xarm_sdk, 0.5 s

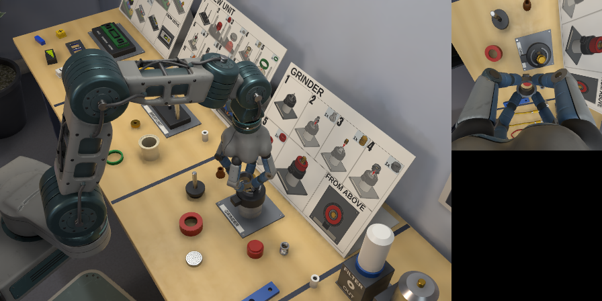R 400 -339 989, 0 0 -100, 23 -97 0, 34, tips 0 -27 156, 26 0 156, 0 27 157, -27 0 156. Base. Camera -221 -796 1845, 54 45 -71, 64 -77 0
arm.set_servo_cartesian([400.0, -339.4, 989.3, 179.9, 0.0, 13.0])
arm.set_gripper_position(181)
arm.move_thumb(0.0, -26.5, 155.8)
arm.move_index(26.0, 0.0, 156.4)
arm.move_middle(0.0, 26.6, 156.5)
arm.move_ring(-27.0, 0.0, 156.3)
base.move(0.0, 0.0, 0.0)

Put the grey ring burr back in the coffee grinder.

arm.set_servo_cartesian([454.4, -320.3, 961.4, 179.7, -0.3, 22.6])
arm.set_gripper_position(103)
arm.move_thumb(0.0, -14.9, 150.8)
arm.move_index(6.4, 0.0, 146.4)
arm.move_middle(0.0, 6.8, 146.4)
arm.move_ring(-7.2, 0.0, 146.9)
